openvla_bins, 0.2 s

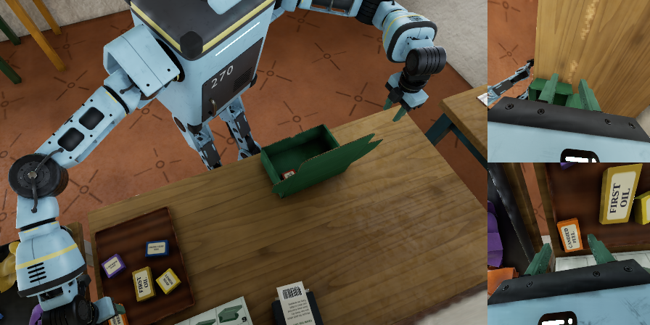R -380 433 831, 3 48 88, 88 -42 20, 70. L 473 -161 949, 3 48 88, 39 80 -45, 40. Base. Camera 999, -3 -48 -88

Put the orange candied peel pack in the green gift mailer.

128 128 128 128 128 128 163 128 128 128 128 128 128 92 128 128 128
